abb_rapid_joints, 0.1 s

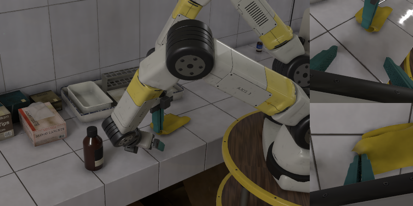R joints -19 37 -16 119 -4 29 40, 519 -126 15, -3 -5 -100, -52 -85 6, 5. L joints 19 49 17 108 38 45 -137, 542 3 31, -13 -75 -65, -98 18 0, 107. Camera 313 1186 841, 14 -87 -48, -98 -17 2
T_ROB_R: MoveAbsJ [-18.7,36.6,-16.4,118.6,-4.2,28.6,40.4], vmax, fine, tool0;
T_ROB_R: g_MoveTo 4.6;
T_ROB_L: MoveAbsJ [19.0,48.6,16.9,107.7,37.5,45.3,-137.4], vmax, fine, tool0;
T_ROB_L: g_MoveTo 107.5;

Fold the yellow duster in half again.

T_ROB_R: MoveAbsJ [-18.6,37.0,-16.7,118.6,-4.4,28.8,40.3], vmax, fine, tool0;
T_ROB_R: g_MoveTo 2.6;
